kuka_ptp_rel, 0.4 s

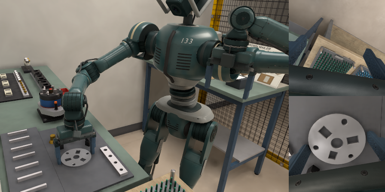R joints 64 15 -71 67 -118 91 -27, 543 -85 13, 0 0 -100, 96 -28 0, 110. L joints 131 80 -94 137 -57 109 -118, 253 291 302, 0 0 -100, 0 100 0, 110. Torso joints 468. Base. Camera 934 519 536, -72 -58 -38, -64 76 6

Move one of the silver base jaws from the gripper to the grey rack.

R: PTP_REL {A1 0.80, A2 0.11, A3 0.30, A4 0.41, A5 0.51, A6 0.94, A7 0.15}
